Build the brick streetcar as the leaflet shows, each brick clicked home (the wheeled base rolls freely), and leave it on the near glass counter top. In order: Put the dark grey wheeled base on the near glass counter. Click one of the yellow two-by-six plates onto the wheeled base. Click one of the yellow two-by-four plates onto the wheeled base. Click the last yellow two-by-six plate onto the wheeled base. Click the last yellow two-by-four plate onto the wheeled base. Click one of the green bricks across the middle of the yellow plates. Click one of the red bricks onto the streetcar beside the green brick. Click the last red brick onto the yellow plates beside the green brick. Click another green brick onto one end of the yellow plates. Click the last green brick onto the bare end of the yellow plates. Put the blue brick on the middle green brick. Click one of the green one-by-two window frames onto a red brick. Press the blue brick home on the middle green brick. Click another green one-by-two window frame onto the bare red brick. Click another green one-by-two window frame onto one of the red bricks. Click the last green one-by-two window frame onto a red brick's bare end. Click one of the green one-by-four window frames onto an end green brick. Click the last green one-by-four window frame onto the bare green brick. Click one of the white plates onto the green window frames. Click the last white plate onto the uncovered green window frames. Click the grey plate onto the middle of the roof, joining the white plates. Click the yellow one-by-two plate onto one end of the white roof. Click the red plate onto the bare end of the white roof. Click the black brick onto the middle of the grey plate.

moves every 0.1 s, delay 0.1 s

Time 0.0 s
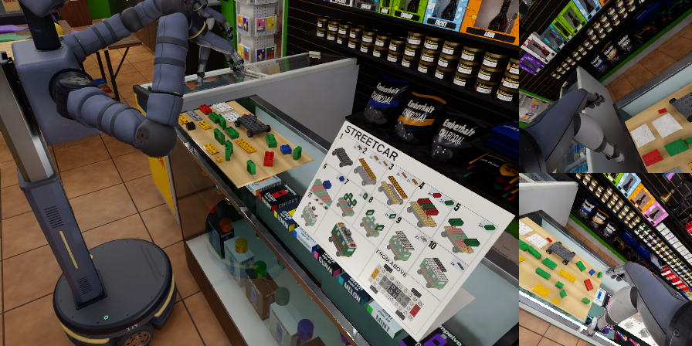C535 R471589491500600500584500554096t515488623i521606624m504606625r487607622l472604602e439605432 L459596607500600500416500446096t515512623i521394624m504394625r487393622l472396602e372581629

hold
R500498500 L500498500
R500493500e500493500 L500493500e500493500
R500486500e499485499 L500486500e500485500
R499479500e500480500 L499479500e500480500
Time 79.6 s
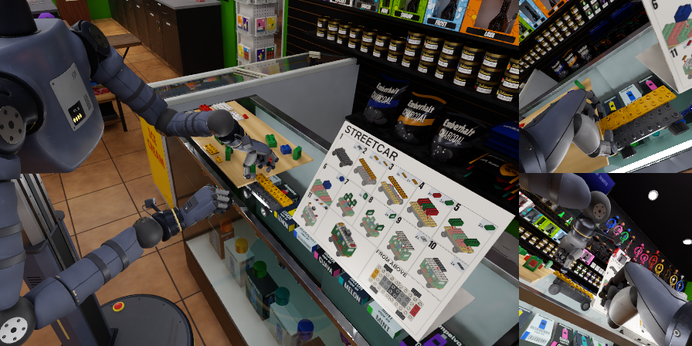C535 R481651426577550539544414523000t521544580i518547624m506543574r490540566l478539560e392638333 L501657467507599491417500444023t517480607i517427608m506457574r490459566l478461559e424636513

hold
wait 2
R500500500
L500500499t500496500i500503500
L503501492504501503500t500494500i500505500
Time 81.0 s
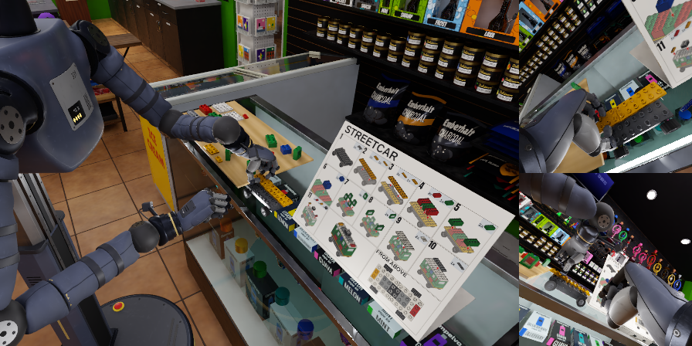C535 R480651423577550539545414523000t521544580i518547624m506543574r490540566l478539560e391637331 L502659463500600500416500445009t518472607i518439608m506457574r490459566l478461559e429635507

L499509500t500496500
L498511501t500497500
L497512501t500498499i500501500
L498514501t500498498i500501500m500500499r500500498l501500499
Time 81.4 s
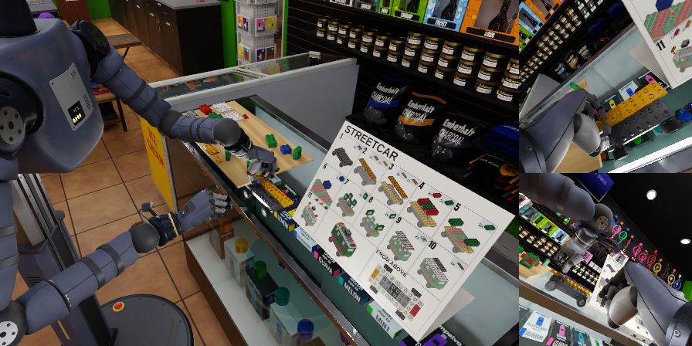C535 R480651423577550539545413523000t521544580i518547624m506543574r490540566l478539560e391637331 L503660463501600499416501445003t518468607i519443606m506457574r490459566l478461559e428635507

L498516501m500500498e497501503
L499515501r500500498
Lm500500498l500500499
L500509502
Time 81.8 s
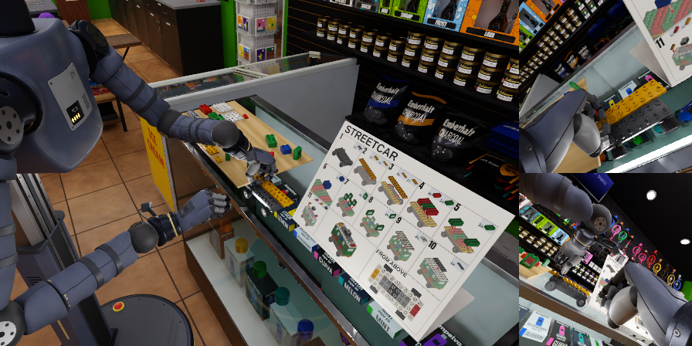C535 R480651423577550539544413523000t521544580i518547624m506543574r490540566l478539560e391636331 L502662463502600499416501446000t518467605i520446602m506457572r491459565l479461558e428635508

L500506502
L501503501r499500499
L501500500
L501497500t500498500i499499504
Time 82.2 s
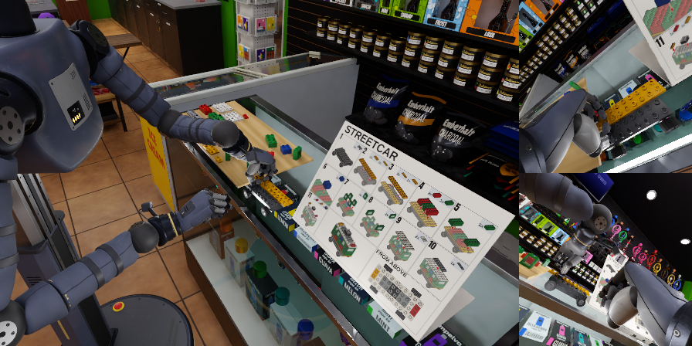C535 R480651423577550539545413523000t521544580i518547624m506543574r490540566l478539560e391637331 L502662463501600500416501446000t518467605i520447603m506457571r490459564l479461557e428635508

L501495500t500497500
L501491500t500497499i500501501r500500499l500499499
L500489500t500496499i500503499m500500499
L500487500t500499501i500497501m500500502r500500502l500500502
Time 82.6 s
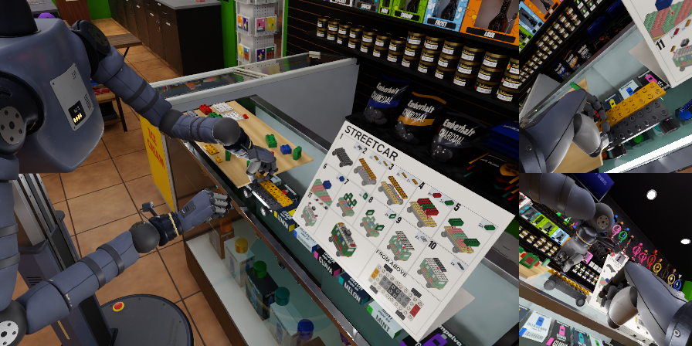C535 R480651423577550539545414523000t521544580i518547624m506543574r490540566l478539560e391637331 L502659463500600500416500445000t518464605i519446606m506457571r490460563l479461557e429634507

L499486501i499496502
L497486505t500501502
L493489511m500500502r500500501
L490493516l501500501
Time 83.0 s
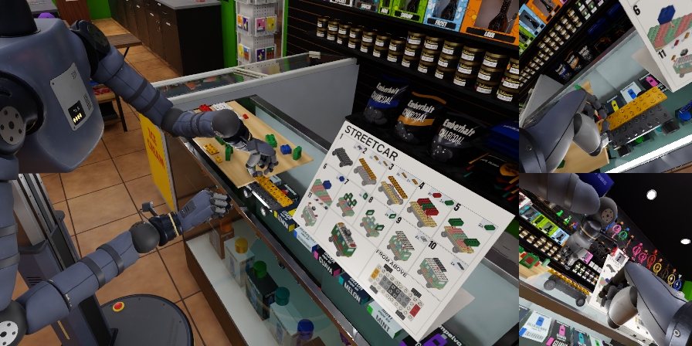C535 R480651423577550539545414523000t521544580i518547624m506543574r490540566l478539560e391636331 L502654464500600500416500446000t518463606i519443608m506457573r490460565l478461559e431633508

L488496517
L491498512
hold
L500500500
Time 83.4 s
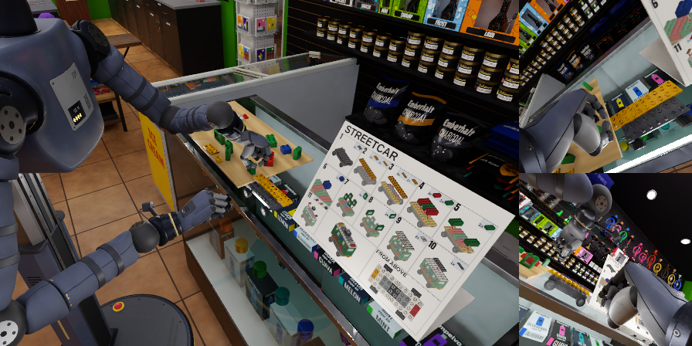C535 R480651423577550539545414523000t521544580i518547624m506543574r490540566l478539560e391636331 L498651470500600499416500446000t518463607i518443608m507457574r490460566l479461560e427634513

hold
hold
Lt500502503i499496505
Lt500515514i497483515
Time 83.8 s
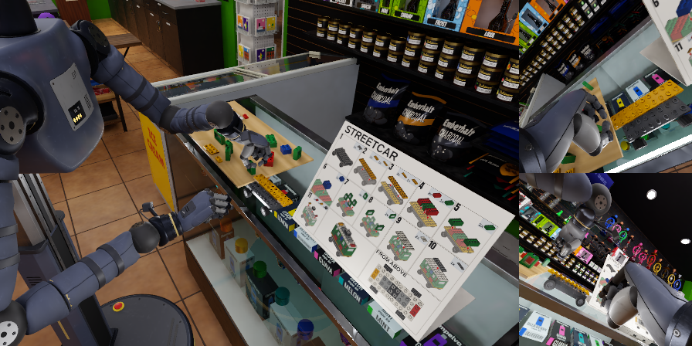C535 R480651423577550539545414523000t521544580i518547624m506543574r490540566l478539560e391636331 L498652470500600500416500446000t518463607i518443608m507457574r490460566l479461560e427634513

Lt501533518i496465517
Lt500540512i498459508
Lt499530503i500474500
Lt497517498i501487497
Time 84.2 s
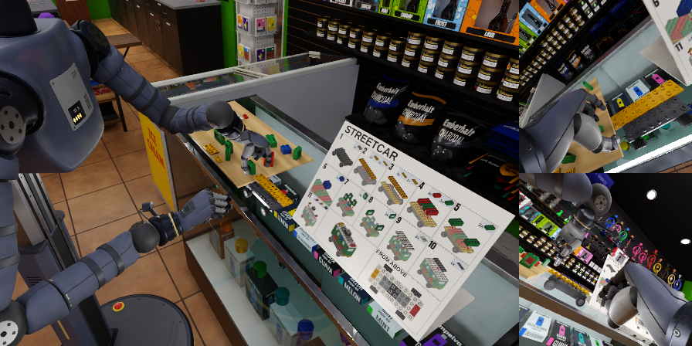C535 R480651423577550539545414523000t521544580i518547624m506543574r490540566l478539560e391636331 L498651470500600500416500446047t518494625i514407626m507457574r490460566l479461560e427634513

Lt497508498
hold
hold
L499499501t500498501i500502501
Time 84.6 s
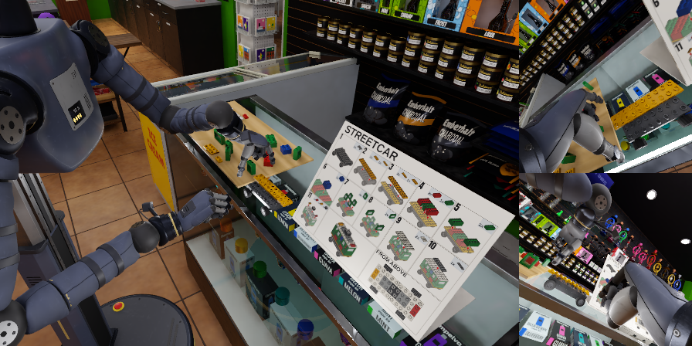C535 R480651423577550539545414523000t521544580i518547624m506543574r490540566l478539560e391636331 L498651470500600500416500446071t515512623i515394623m507457574r490460566l479461560e427634513

L494495508500505500500t500485502i500516502
L488491516500512500500t500483501i500518502e490495528
L482492522500516500500i500514500
L480495524500518500500t500491500i500511500
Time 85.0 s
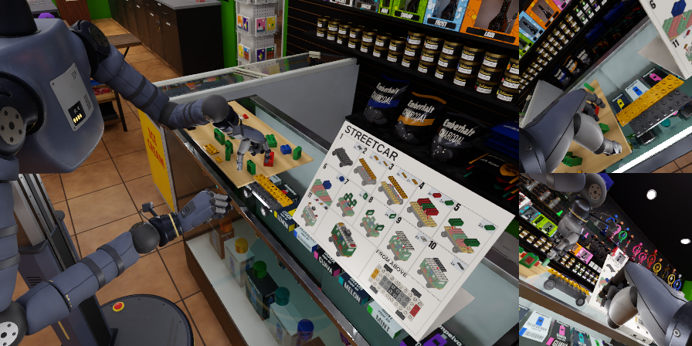C535 R480651423577550539545414523000t521544580i518547624m506543574r490540566l478539560e391636331 L494649474500600500411500455048t515497625i515411626m507457574r490460566l479461560e425633519

L481498523500519500500t500486500i500512500
L483500522500519500500t500486500i500512500
L484500520500519500500t500489500i500512500
L484500519500519500500t500491500i500512500
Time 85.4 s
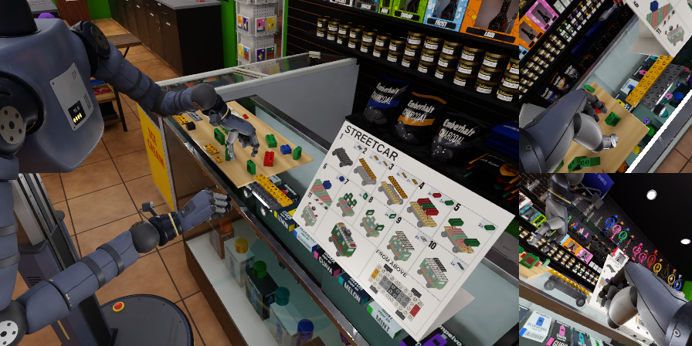C535 R480651423577550539545413523000t521544580i518547624m506543574r490540566l478539560e391637331 L487648484500600500402500482026t515482625i515425625m507457574r490460566l479461560e414629536

L484500519500519501500t500491500i500505500
L484500519500519501500t500491500i500506500
L485500519499519500500t501492498i501511498m500500499l500500499
L486500518499519500500t500498500i500503500m499500500l500501500
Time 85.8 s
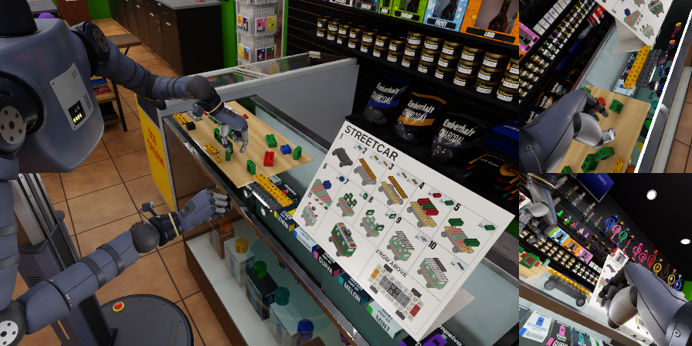C535 R480651423577550539545413523000t521544580i518547624m506543574r490540566l478539560e391637331 L480648492500600500401500510011t515472625i515435626m507457574r490460566l479461560e403620550

L486500518500519500500t501489497i502510497m500500499r500500499l500500499
L485500519500519500500t502478492i503519492m500500497r500500497l500500497
L485500519500519500500t500502501i499496501m500500501r500500501l501500500
L485500519500519500500t499510503
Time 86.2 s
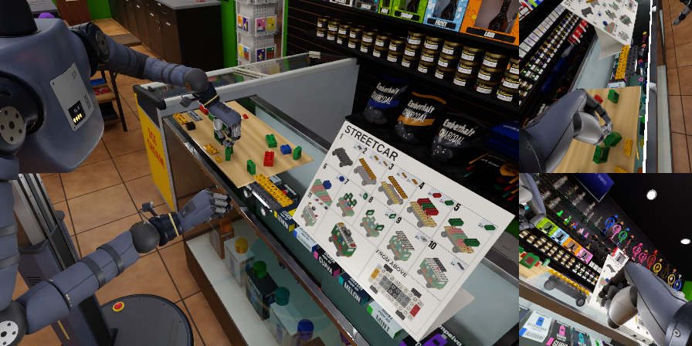C535 R480651423577550539545413523000t521544580i518547624m506543574r490540566l478539560e391637331 L474648500500600500407500538000t516459621i517448622m506457572r490460564l478461558e393606563

L484500519499519500500r500500502l500500502
L484500520499519501500
L484500521500519501500
L483501522500519500500
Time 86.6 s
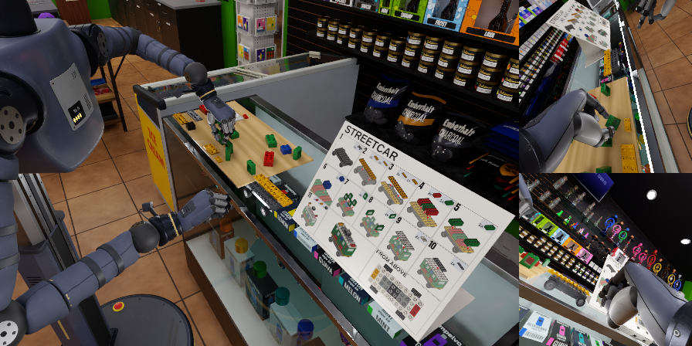C535 R480651423577550539545413523000t521544580i518547624m506543574r490540566l478539560e391637331 L467648508500600500422500562008t515469624i515437625m506457575r490460566l478461560e387586570

L481502523500518500500
L481502523500517500500
L485503519500514500500
L490505513499510500500
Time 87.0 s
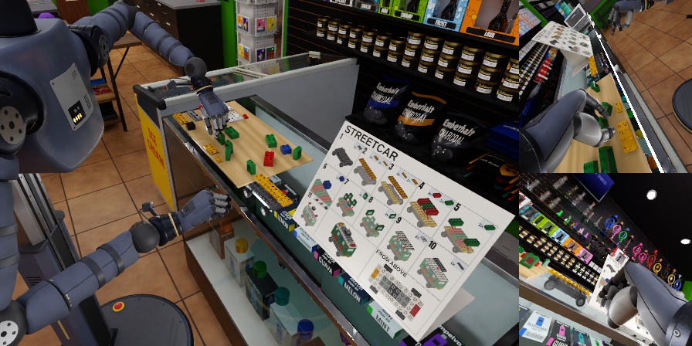C535 R480651423577550539545413523000t521544580i518547624m506543574r490540566l478539560e391637331 L459649518500600501440500580008t515470624i515437625m506457575r490460566l478461560e386565572

L494504506
hold
hold
hold
L500499500
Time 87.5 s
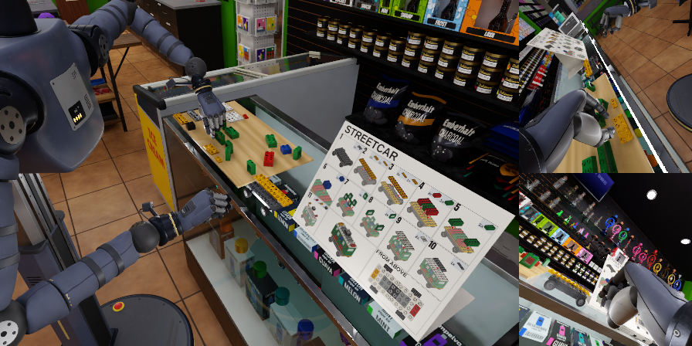C535 R480651423577550539545414523000t521544580i518547624m506543574r490540566l478539560e391637331 L457650521500600500445500584008t515470624i515437625m506457575r490460566l478461560e385561572

L500501500501500499500
L498510501505498494500
L497518499508497490500
L497522497506497491500
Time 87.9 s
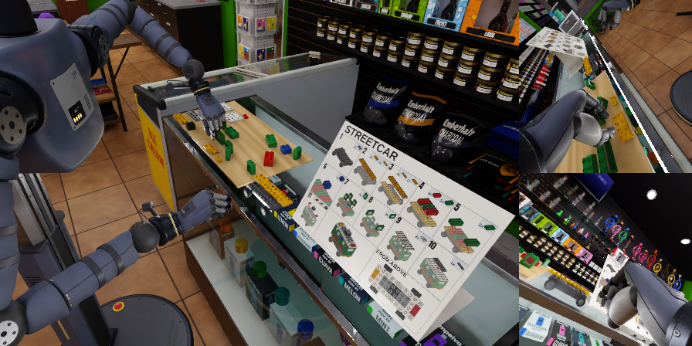C535 R480651423577550539545414523000t521544580i518547624m506543574r490540566l478539560e391637331 L457653521506600505444499583008t515470624i515437625m506457575r490460566l478461560e386560572

L498524497503499494500
L498522499
L499516500
L500509500
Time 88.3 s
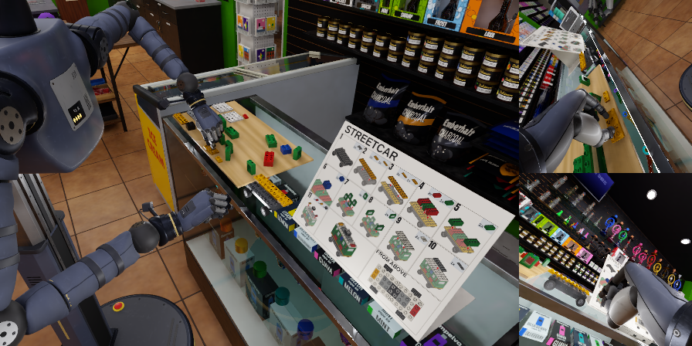C535 R480651423577550539545414523000t521544580i518547624m506543574r490540566l478539560e391637331 L457662520513599509443500582008t515470624i515437625m506457575r490460566l478461560e386566572

L498504501
L496504505
L494504511
L491504518
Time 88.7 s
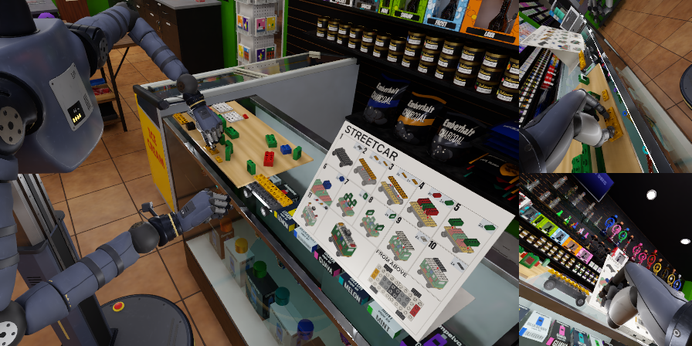C535 R480651423577550539545413523000t521544580i518547624m506543574r490540566l478539560e391636331 L456663521514599509442501582007t515469624i516436626m506457575r490460566l478461560e385567572

L489504523
L489504525
L489504525
L489504525t500503501
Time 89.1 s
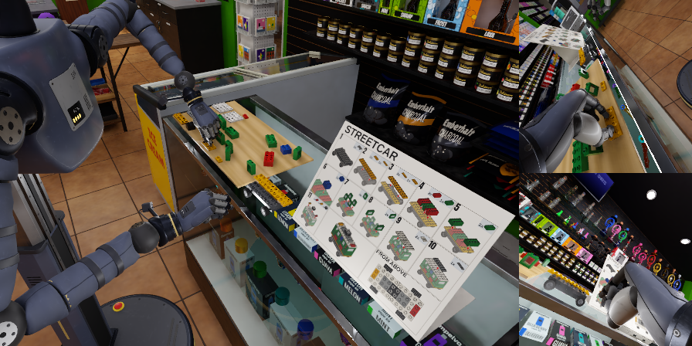C535 R480651423577550539545413523000t521544580i518547624m506543574r490540566l478539560e391637331 L452663530513599509443500582006t515467624i515436626m506456575r490460566l478461560e385559572

L489503525
L489504524
L489504523
L491504519
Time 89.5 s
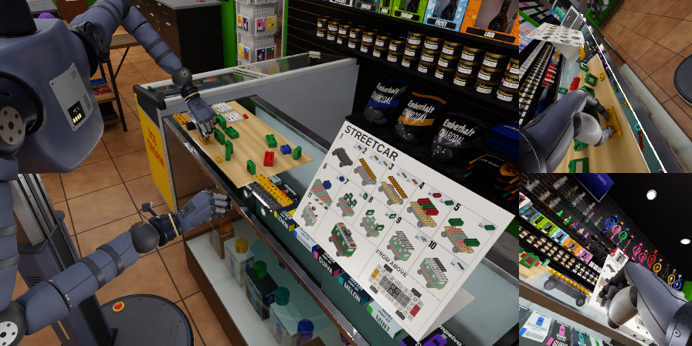C535 R480651423577550539545413523000t521544580i518547624m506543574r490540566l478539560e391637331 L448663539513599509443501582006t515468624i515436626m506456575r490460566l478461560e380557571

L494504514
L496504508
L498503505
L498501502
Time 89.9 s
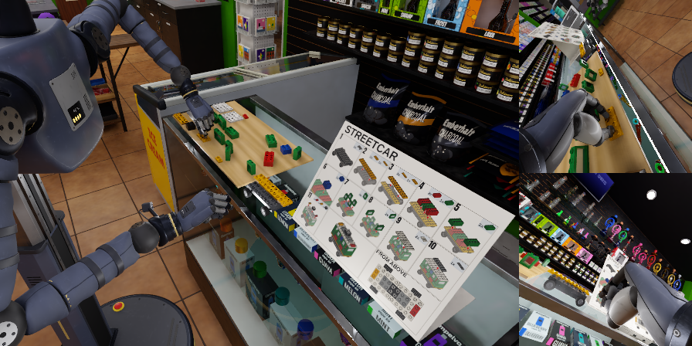C535 R480651423577550539545413523000t521544580i518547624m506543574r490540566l478539560e391637331 L447663543513599509443500582007t515468624i515436626m506456575r490460566l478461560e378556571

L498497501
L499489501
L500480500e492487497
L500473499e487484496
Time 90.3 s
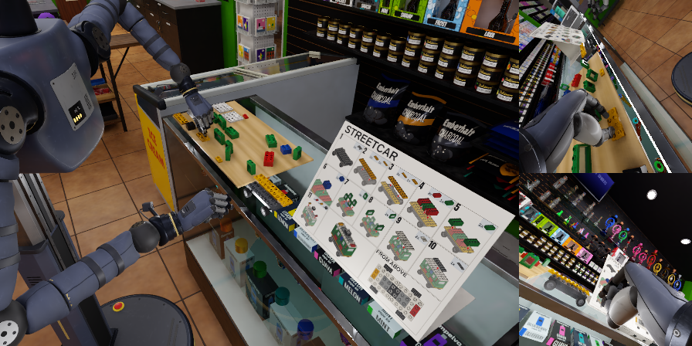C535 R480651423577550539545414523000t521544580i518547624m506543574r490540566l478539560e391637331 L446660544513599509443500582008t515470625i515436626m506457575r490460566l478461560e377554571

L500472499e488485495
L500482500e491490497
hold
hold
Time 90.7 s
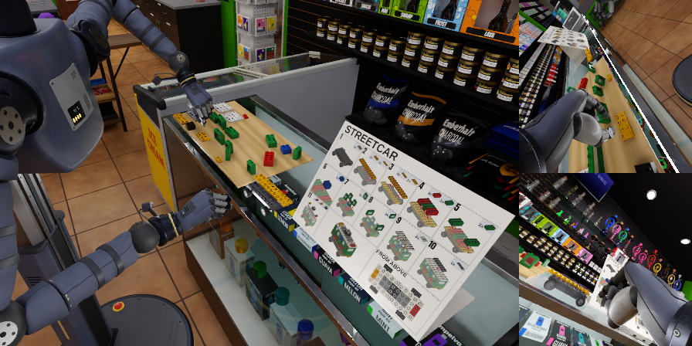C535 R480651423577550539545413523000t521544580i518547624m506543574r490540566l478539560e391636331 L446650544513599509443500582008t515470625i515436626m506457575r490460566l478461560e372548569

hold
L497496510t500503500i500497500
L493492521499500501500t500512500i500488500
L489493533498500503500t500515500i500485500e486502498
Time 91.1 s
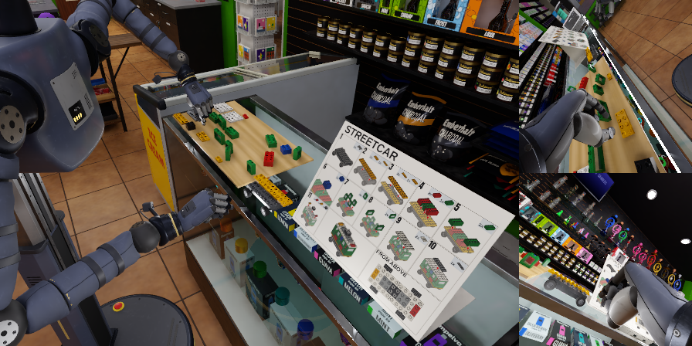C535 R480651423577550539545414523000t521544580i518547624m506543574r490540566l478539560e391636331 L445650547513599509443500582011t515472625i515435626m506457575r490460566l478461560e371548569

L487497541498501504500e488505499
L486499548497501504500
L485500551497501505500
L485501548497501505500
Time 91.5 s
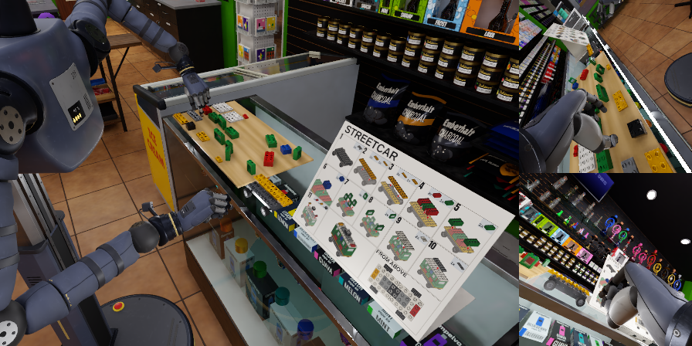C535 R480651423577550539545413523000t521544580i518547624m506543574r490540566l478539560e391637331 L439648565508600505444500583031t515485625i515421626m506457575r490460566l478461560e367549568

L486501544498502505500
L488501538498501504500
L490502532499501503500
L492504525499501502500
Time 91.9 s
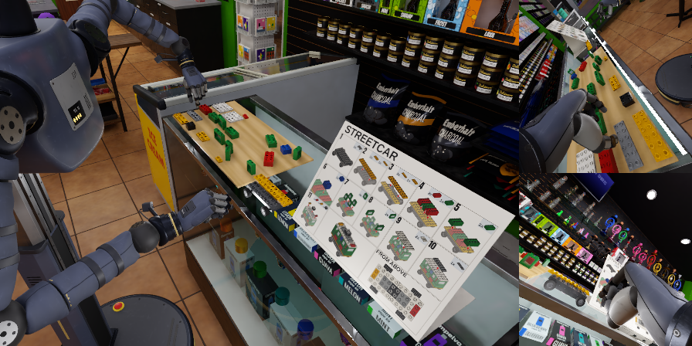C535 R480651423577550539545414523000t521544580i518547624m506543574r490540566l478539560e391636331 L434648582501600501445500583032t515485625i515421626m506457575r490460566l478461560e369554570

L494505517
L497504508
hold
L500500500
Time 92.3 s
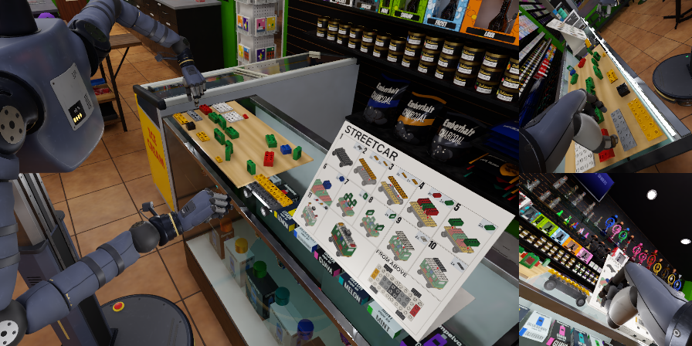C535 R480651423577550539545414523000t521544580i518547624m506543574r490540566l478539560e391636331 L432650589500600500446500584032t515485625i515421626m506457575r490460566l478461560e372557571

hold
L500502500500499501500
L500511500500497501500
L499521500500495500500
